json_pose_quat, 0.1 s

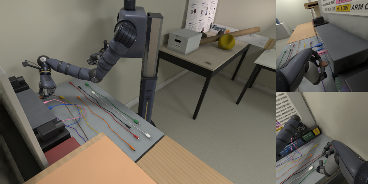R 319 -84 161, 0 87 -50, 100 1 0, 13, tips 17 27 107, 17 67 108, 6 43 74, -10 40 66, -21 39 59. L 542 333 156, 27 37 -89, 70 -71 -8, 6, tips 18 -32 107, 18 -60 109, 7 -45 65, -10 -42 58, -22 -41 53. Base. Camera 58 1108 786, -7 -80 -59, -100 4 6
{"right": {"position": [0.319, -0.084, 0.161], "rotation": [0.354, -0.611, -0.614, -0.353], "gripper": 0.013, "thumb": [0.017, 0.027, 0.107], "index": [0.017, 0.067, 0.108], "middle": [0.006, 0.043, 0.074], "ring": [-0.010, 0.040, 0.066], "little": [-0.021, 0.039, 0.059]}, "left": {"position": [0.542, 0.333, 0.156], "rotation": [0.123, -0.903, -0.359, -0.199], "gripper": 0.006, "thumb": [0.018, -0.032, 0.107], "index": [0.018, -0.060, 0.109], "middle": [0.007, -0.045, 0.065], "ring": [-0.010, -0.042, 0.058], "little": [-0.022, -0.041, 0.053]}, "base": [0.000, 0.000, 0.000]}

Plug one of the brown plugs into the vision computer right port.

{"right": {"index": [0.018, 0.068, 0.108], "middle": [0.006, 0.044, 0.074]}, "left": {"position": [0.543, 0.334, 0.156], "gripper": 0.000, "thumb": [0.017, -0.035, 0.105], "index": [0.019, -0.054, 0.106], "ring": [-0.011, -0.042, 0.058], "little": [-0.021, -0.041, 0.053]}}
